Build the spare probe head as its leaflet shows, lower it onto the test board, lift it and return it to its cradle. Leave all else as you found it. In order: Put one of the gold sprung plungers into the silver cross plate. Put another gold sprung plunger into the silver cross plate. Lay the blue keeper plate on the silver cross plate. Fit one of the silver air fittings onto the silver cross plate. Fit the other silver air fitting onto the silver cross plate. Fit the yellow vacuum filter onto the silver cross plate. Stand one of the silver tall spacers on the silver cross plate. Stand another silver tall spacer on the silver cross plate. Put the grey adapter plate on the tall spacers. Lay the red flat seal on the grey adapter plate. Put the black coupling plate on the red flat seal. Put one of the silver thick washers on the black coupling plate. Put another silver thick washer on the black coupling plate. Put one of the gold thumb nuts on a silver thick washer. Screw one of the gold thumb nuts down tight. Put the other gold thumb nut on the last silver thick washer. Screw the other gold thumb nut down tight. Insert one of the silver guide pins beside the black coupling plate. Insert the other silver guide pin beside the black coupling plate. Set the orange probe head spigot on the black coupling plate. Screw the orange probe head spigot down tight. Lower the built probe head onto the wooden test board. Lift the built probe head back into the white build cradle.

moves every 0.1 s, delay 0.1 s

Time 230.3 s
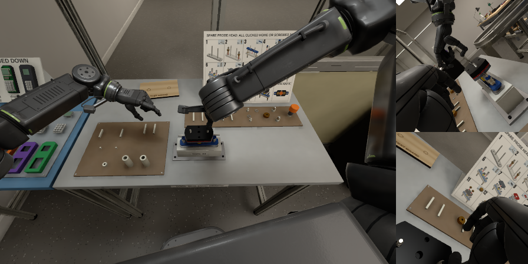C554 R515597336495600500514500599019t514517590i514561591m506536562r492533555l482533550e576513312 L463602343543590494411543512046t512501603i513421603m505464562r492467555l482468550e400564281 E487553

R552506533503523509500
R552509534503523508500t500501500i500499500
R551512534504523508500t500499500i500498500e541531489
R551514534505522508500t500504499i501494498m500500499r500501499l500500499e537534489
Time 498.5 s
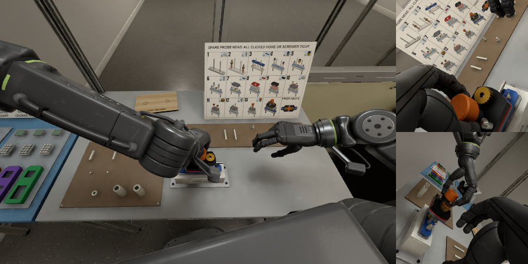C554 R549593304459591507411458516048t513509604i520569605m505570605r492534556l482532550e627570238 L505597304500600500459500409030t513482605i520440606m506440605r492467555l482468550e426523293 E487553

Lr500500497
Lt502475492i498515496m500513496l501500498
Li499515496r500500498
Lr500500498l500500498
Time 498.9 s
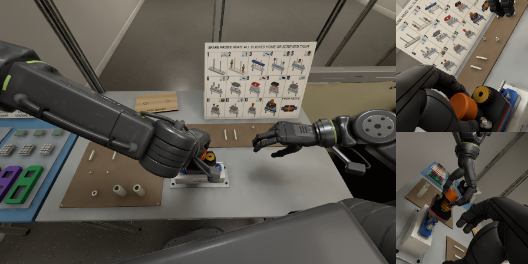C554 R549593304459591507411458516048t513509604i520569605m505570605r492534556l482532550e627570238 L505597303500600500459500409026t513480604i519441605m505441604r492467552l483467547e426523293 E487553

Li499513496r500500498l500500498
hold
Lt502474491m500511496r500500498l500499498
hold
hold
L499498499
Lr500499499l500499499
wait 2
Ll501502502
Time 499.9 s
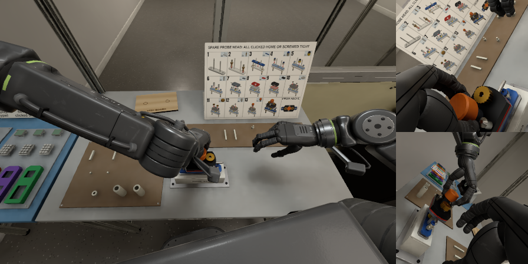C554 R549593304459591507411458516048t513509604i520569605m505570605r492534556l482532550e627570238 L505597304500600500459500409026t513480604i520442605m505442605r492466548l482467544e426523293 E487553

hold
hold
Ll501501501
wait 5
L500495499
L500493499
L500489499e500491496
L499485498e499486493
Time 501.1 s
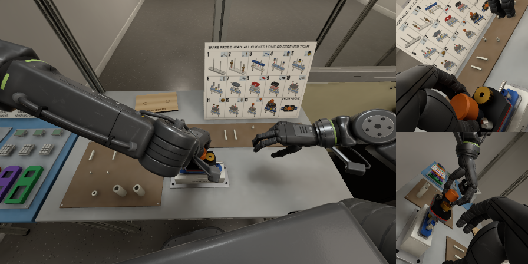C554 R549593304459591507411458516048t513509604i520569605m505570605r492534556l482532550e627570238 L505596304500600500459500409026t513480604i521441605m505441605r492466548l483468545e426523292 E487553

L499480498e498485492
L499474498
L499470498
L498468500
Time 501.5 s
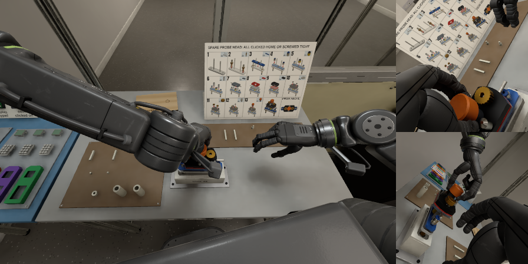C554 R549593304459591507411458516048t513509604i520569605m505570605r492534556l482532550e627571238 L505591303500600500459500409026t513480604i521441605m505441605r492466548l483468545e425519290 E487553

L493468509
L488469520500499500500
L480474533e477496485
L475479542500498500500e476501487
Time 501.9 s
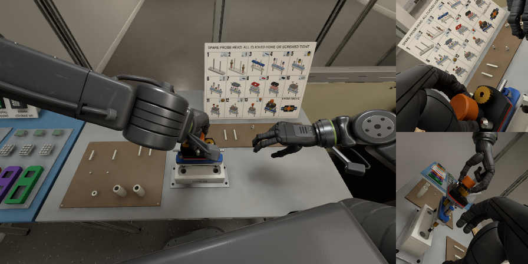C554 R549593304459591507411458516048t513509604i520569605m505570605r492534556l482532550e627570238 L503582307500600500459500409026t513480604i521442605m505441605r492466548l483468545e421515286 E487553

L471485548e477506490
L470488550501498500500e480509493
L469492551501498500500e483511495
L469493552501498500500e487512498
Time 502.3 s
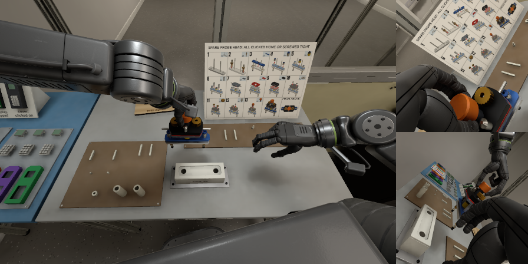C554 R549593304459591507411458516048t513509604i520569605m505570605r492534556l482532550e627570238 L494577323500600499461499408026t512480604i521442605m505441605r492466548l483468545e414516283 E487553

L469495552501498500500e490513500
L468496552501497500500e493513502
L469498552e496513504
L469499552501497500500e500514507
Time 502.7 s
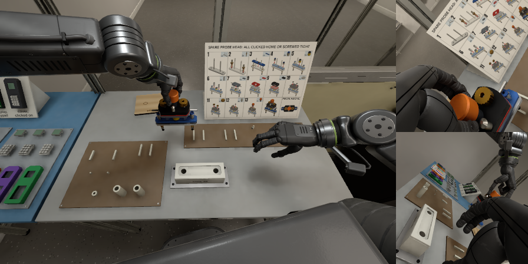C554 R549593304459591507411458516048t513509604i520569605m505570605r492534556l482532550e627570238 L484577340500600499463499407026t512480604i521442605m505441605r492466548l483468545e410520282 E487553

L469499552e503514509
L469501551501498500500e505516511
L469502551501498500500e508517513
L469503551501498500500e511518514
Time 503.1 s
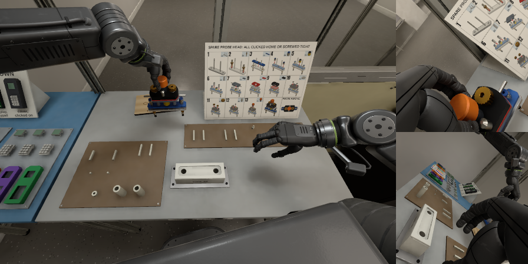C554 R549593304459591507411458516048t513509604i520569605m505570605r492534556l482532550e627571237 L474578357500600499465499406026t512480604i521442605m505441605r492466548l483468545e410525285 E487553

L470504551501498500500e515520516
L470506551501497500500e519522518
L472507550e523523518
L473509548e528525520
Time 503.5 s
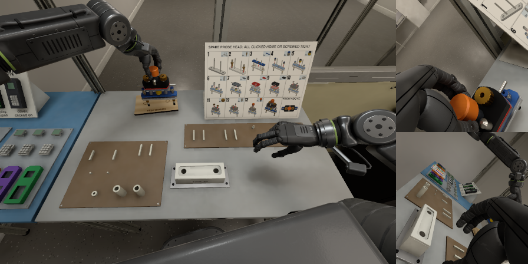C554 R549593304459591507411458516048t513509604i520569605m505570605r492534556l482532550e627571237 L465580374500600499468499405026t512480604i521442605m505441605r492466548l483468545e414531289 E487553

L475511543502498500500e530525520
L478513538502497500500e534525520
L482515531e535522517
L486515525501498500500
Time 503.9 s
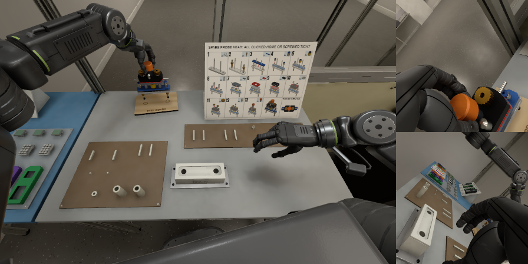C554 R549593304459591507411458516048t513509604i520569605m505570605r492534556l482532550e627571237 L457585389500600499470499405026t512480604i521442605m505441605r492466548l483468545e423540295 E487553

L490516516501498500500
L494515509
L497513503
L500508500
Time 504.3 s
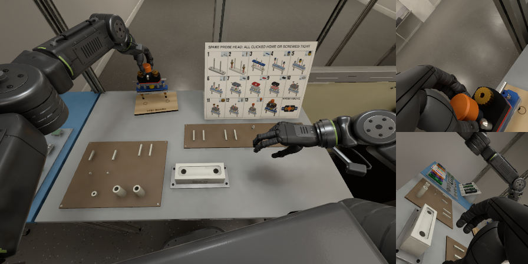C554 R549593304459591507411458516048t513509604i520569605m505570605r492534556l482532550e627571237 L453591395501600499472500404026t512480604i521442605m505441605r492466548l483468545e432546299 E487553

L500503498
hold
hold
hold
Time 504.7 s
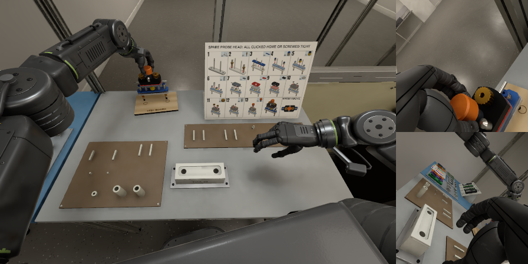C554 R549593304459591507411458516048t513509604i520569605m505570605r492534556l482532550e627571237 L453593396500600500472500404026t512480604i521442605m505441605r492466548l483468545e433548300 E487553

hold
hold
L500496496
L500496495
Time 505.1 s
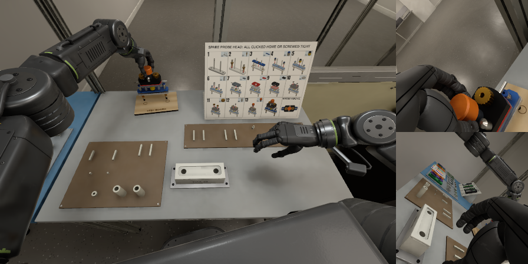C554 R549593304459591507411458516048t513509604i520569605m505570605r492534556l482532550e627571237 L453593396500600500472500404026t512480604i521442605m505441605r492466548l483468545e433548300 E487553

hold
hold
hold
hold
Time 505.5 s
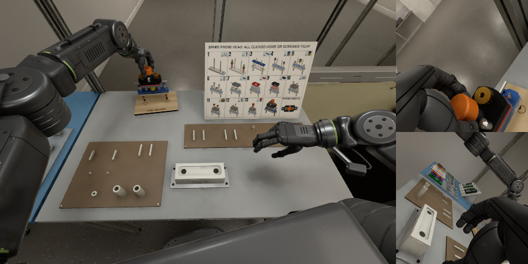C554 R549593304459591507411458516048t513509604i520569605m505570605r492534556l482532550e627571237 L453593395500600500472500404026t512480604i521442605m505441605r492466548l483468545e432548299 E487553

hold
hold
hold
L500497497
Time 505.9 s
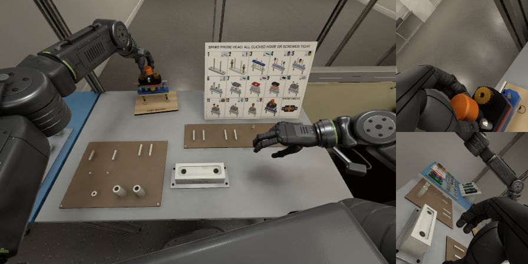C554 R549593304459591507411458516048t513509604i520569605m505570605r492534556l482532550e627571237 L453593395500600500472500404026t512480604i521442605m505441605r492466548l483468545e432548299 E487553

L500499497500499500500
L500501496500498501500
L500503496500497501500
L500504496501496501500
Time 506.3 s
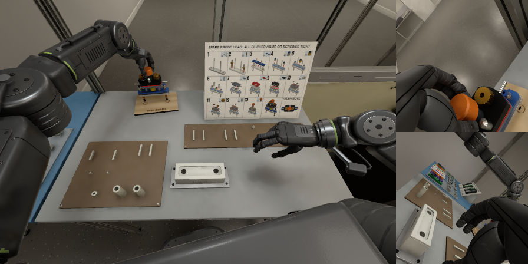C554 R549593304459591507411458516048t513509604i520569605m505570605r492534556l482532550e627571237 L453594395500600500473500404026t512480604i521442605m505441605r492466548l483468545e432548299 E487553

L500504497
L500503497
L500503497
L500502497
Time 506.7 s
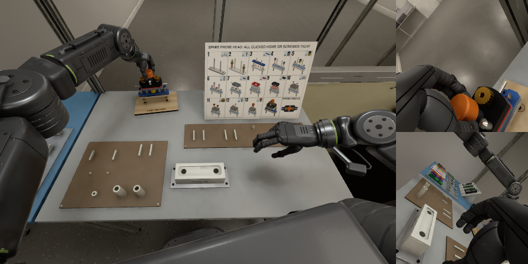C554 R549593304459591507411458516048t513509604i520569605m505570605r492534556l482532550e627571237 L453597395499600500476500403026t512480604i521442605m505441605r492466548l483468545e431548299 E487553

L499502497
L499503497
L499503498
L499503498
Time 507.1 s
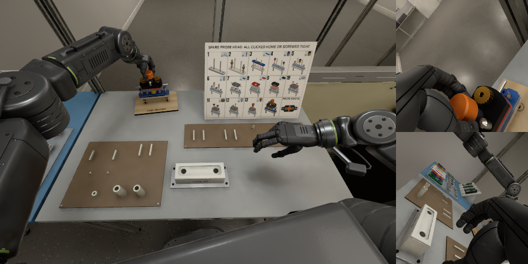C554 R549593304459591507411458516048t513509604i520569605m505570605r492534556l482532550e627571237 L453598395499600501476500403026t512480604i521442605m505441605r492466548l483468545e431549299 E487553

hold
hold
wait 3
L500497498
L500494498
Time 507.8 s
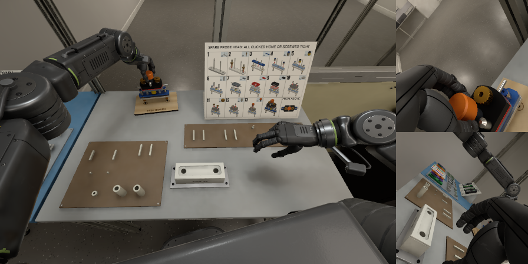C554 R549593304459591507411458516048t513509604i520569605m505570605r492534556l482532550e627571238 L453599395499600501476500403025t512480604i521442605m505442605r492466548l483468545e431550300 E487553

L500490498
L500486497
L501480495
L503474491500501499500
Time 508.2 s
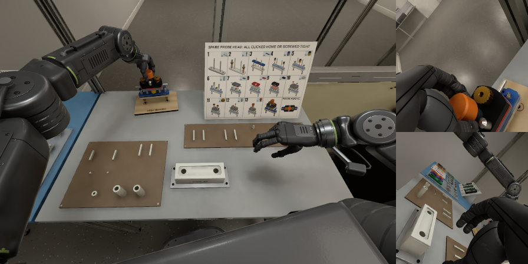C554 R549593304459591507411458516048t513509604i520569605m505570605r492534556l482532550e627571237 L453597395499600500476500403026t512480604i521442605m505441605r492466548l483468545e431549299 E487553

L508470483
L512470474500502500500e477475490
L517472466500502500500e473471486
L520474460500502500500e473470484
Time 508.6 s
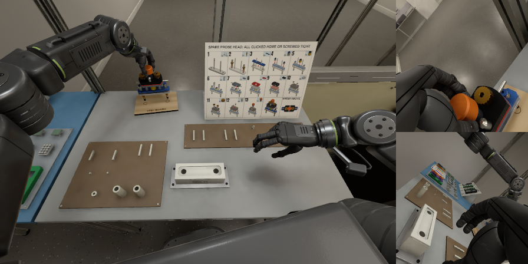C554 R549593304459591507411458516048t513509604i520569605m505570605r492534556l482532550e627571237 L455590391499600500475500403026t512480604i521442605m505441605r492466548l483468545e426543297 E487553

L523477454e474471482
L526480450499502500500e477474482
L527482447e480475482
L528484446499502499500e484477484
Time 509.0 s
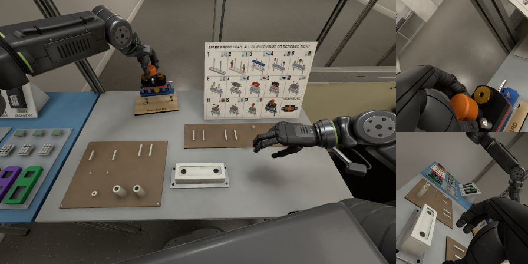C554 R549593304459591507411458516048t513509604i520569605m505570605r492534556l482532550e627571237 L464583376499600501473500404026t512480604i521442605m505441605r492466548l483468545e415532290 E487553

L529486446500502499500e488478485
L529487446500502499500e491479486
L528489446499502500500e494481488
L529490446499502500500e497482490
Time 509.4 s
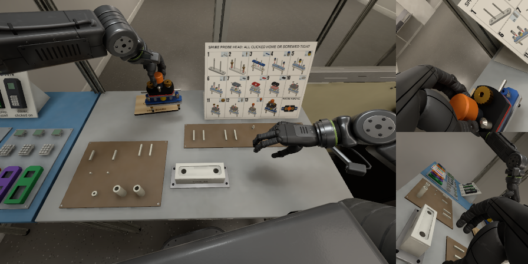C554 R549593304459591507411458516048t513509604i520569605m505570605r492534556l482532550e627571237 L472580362499600501471501404026t512480604i521442605m505441605r492466548l483468545e412526286 E487553

L529491446499502500500e499483491
L529492446500503500500e502484493
L529494446e504485494
L529495446499502500500e507485496
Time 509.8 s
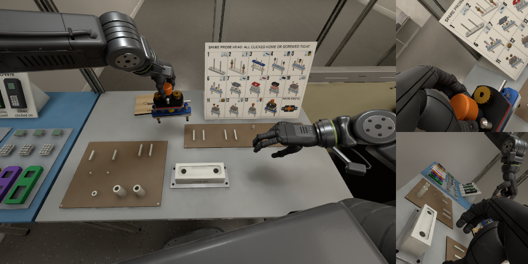C554 R549593304459591507411458516048t513509604i520569605m505570605r492534556l482532550e627571237 L481578345499600501469500405026t512480604i521442605m505441605r492466548l483468545e411521283 E487553

L529496446499502500500e510485498
L529497446e513485500
L528498447500502500500e515486501
L527500449500502500500e518487503
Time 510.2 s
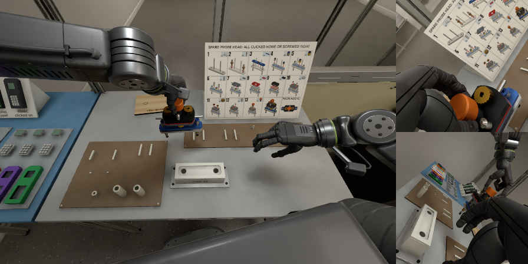C554 R549593304459591507411458516048t513509604i520569605m505570605r492534556l482532550e627570238 L491577328499600500467500405026t512480604i521442605m505441605r492466548l483468545e413516282 E487553

L525501452499502500500e519489504
L523502457499502500500e520490505
L520504462499502499500e520493505
L517506468500502499500e519495506
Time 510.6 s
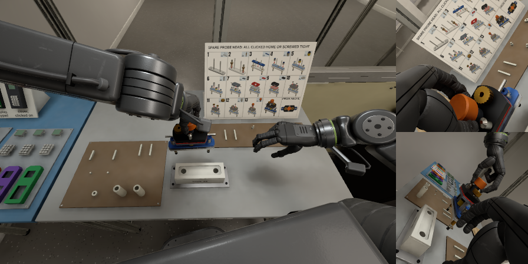C554 R549593304459591507411458516048t513509604i520569605m505570605r492534556l482532550e627570238 L499578313499600500466500406026t512480604i521442605m505441605r492466548l483468545e419512283 E487553

L513508475500502499500e516498506
L509509481500502500500e514501506
L505509488e509503506
L502508493e506504505
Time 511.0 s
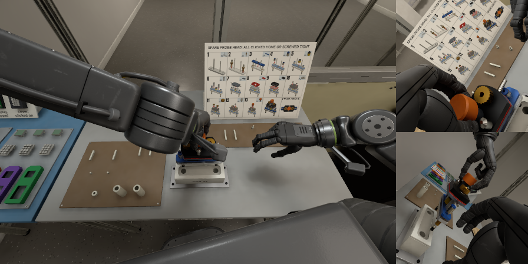C554 R549593304459591507411458516048t513509604i520569605m505570605r492534556l482532550e627570238 L504581304499600500464500407026t512480604i521442605m505441605r492466548l483468545e424511285 E487553

L500504497e503503503
L499501498e501501501
hold
hold
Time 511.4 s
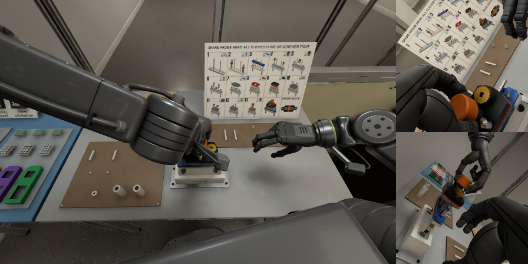C554 R549593304459591507411458516048t513509604i520569605m505570605r492534556l482532550e627570238 L505584303499600500463500407026t512480604i521442605m505441605r492466548l483468545e426512287 E487553

hold
hold
L499497499
L499498500
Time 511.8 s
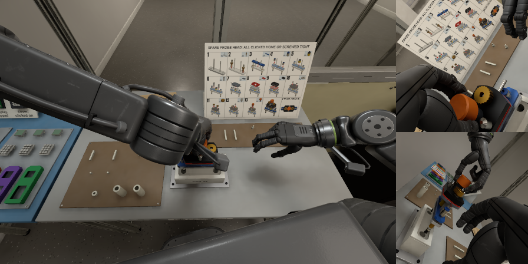C554 R549593304459591507411458516048t513509604i520569605m505570605r492534556l482532550e627570238 L505584303499600500463500407026t512480604i521442605m505441605r492466548l483468545e426512287 E487553

hold
L499498500
hold
hold
hold
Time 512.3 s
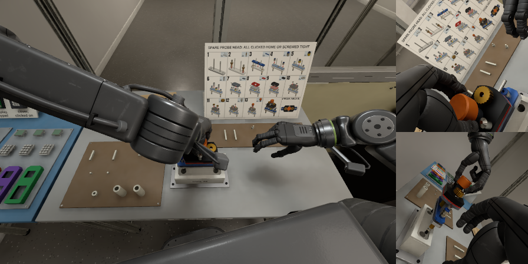C554 R549593304459591507411458516048t513509604i520569605m505570605r492534556l482532550e627570238 L505585303499600500463500407026t512480604i521442605m505441605r492466548l483468545e426512287 E487553

L499498498499499500500
L499500498498499501500
L499503498
L499506498
L499509498
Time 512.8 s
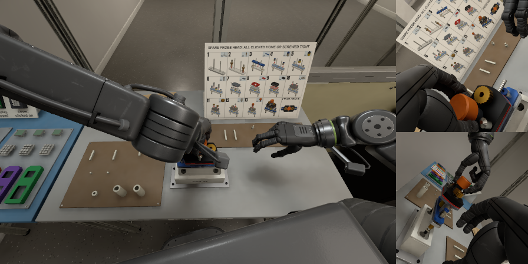C554 R549593304459591507411458516048t513509604i520569605m505570605r492534556l482532550e627570238 L505585303498600498464498407026t512480604i521442605m505441605r492466548l483468545e426513287 E487553

L499511498
L500513498
L500514499
L500513499
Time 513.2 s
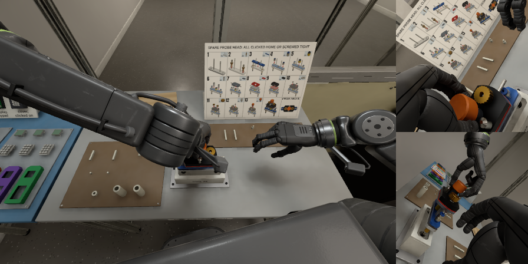C554 R549593304459591507411458516048t513509604i520569605m505570605r492534556l482532550e627570238 L505590303498600498464497407026t512480604i521442605m505441605r492466548l483468545e427515289 E487553

L499511499e504506504
L499508498e503504503
L499505498e503503502
Le502502501
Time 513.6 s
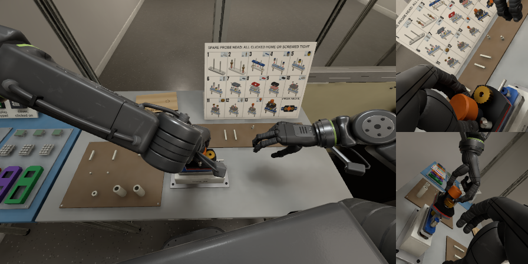C554 R549593304459591507411458516048t513509604i520569605m505570605r492534556l482532550e627570238 L505594303498600498464497407026t512480604i521442605m505441605r492466548l483468545e428518291 E487553

hold
hold
hold
L499498498
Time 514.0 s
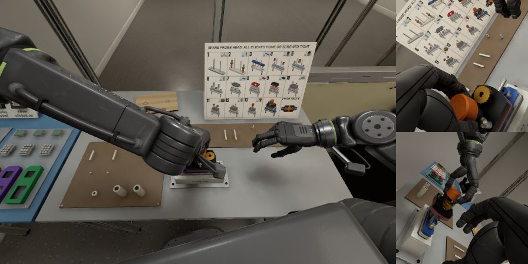C554 R549593304459591507411458516048t513509604i520569605m505570605r492534556l482532550e627570238 L505596303498600498464497407026t512480604i521442605m505441605r492466548l483468545e429519291 E487553

L499499498499501501500
hold
L500499498
L500499498
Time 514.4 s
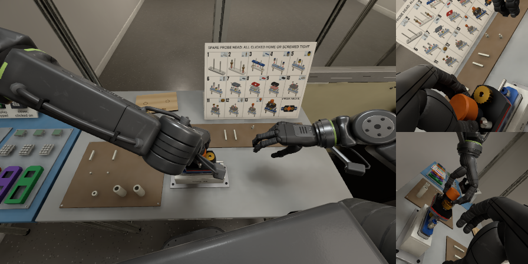C554 R549593304459591507411458516048t513509604i520569605m505570605r492534556l482532550e627570238 L505596303497600497463496407026t512480604i521442605m505441605r492466548l483468545e429519291 E487553

L500500499
L499501499
L499501499
hold
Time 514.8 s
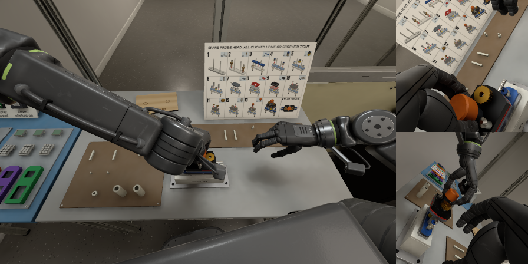C554 R549593304459591507411458516048t513509604i520569605m505570605r492534556l482532550e627570238 L505597303497600497463496407026t512480604i521442605m505441605r492466548l483468545e429519292 E487553

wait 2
L499500499t501487496i499506498m500506498
Lt500501500i500500501m500501500
Li500499500m500499500
L499500498t500501500i500498500m500498500
